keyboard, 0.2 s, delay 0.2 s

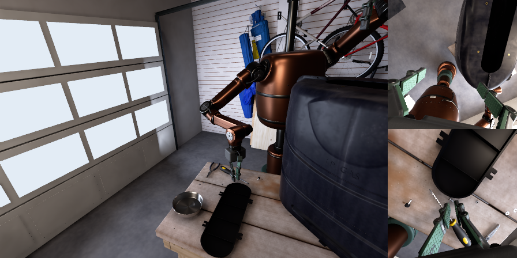R 170 668 870, 0 100 0, -94 0 -34, 15. L 696 -15 783, 0 100 0, -98 0 -19, 138. Camera 1656, -4 38 92, 100 10 0

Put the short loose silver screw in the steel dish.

R> a1 f3
